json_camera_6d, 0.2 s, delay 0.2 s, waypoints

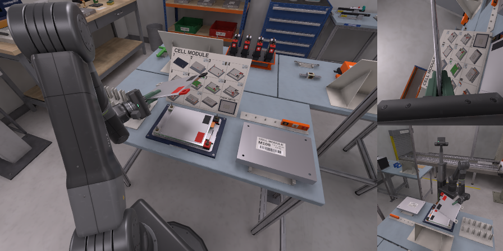R -127 -135 733, 76 -52 40, 33 83 45, 7. Base. Head -50 48. Camera 667, 0 -67 -74
{"arm": {"position": [-0.127, -0.135, 0.733], "rotation": [0.564, 0.211, -0.798, 0.329, 0.830, 0.451], "gripper": 0.007}, "base": [0.000, 0.000, 0.000], "head": [-0.871, 0.832]}

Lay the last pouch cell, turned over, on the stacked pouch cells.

{"arm": {"position": [-0.061, -0.063, 0.759], "rotation": [0.699, 0.462, -0.546, 0.073, 0.713, 0.697], "gripper": 0.000}, "base": [0.000, -0.001, 0.001], "head": [-0.860, 0.833]}
